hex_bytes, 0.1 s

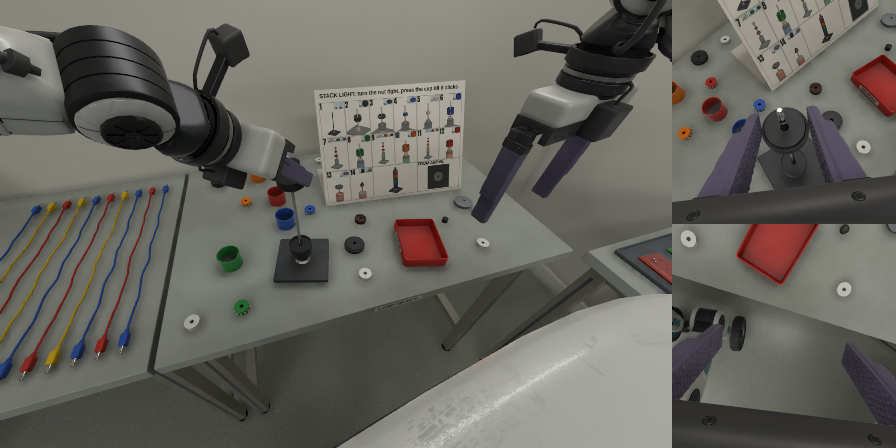R 282 265 311, 0 100 0, 90 0 43, 128. L -77 250 360, 30 71 64, 91 0 -42, 49. Base. Head -25 46. Camera 496, 0 72 70, 100 0 0

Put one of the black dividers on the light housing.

8008008008008008000007C1803843800800800A57800800800800800
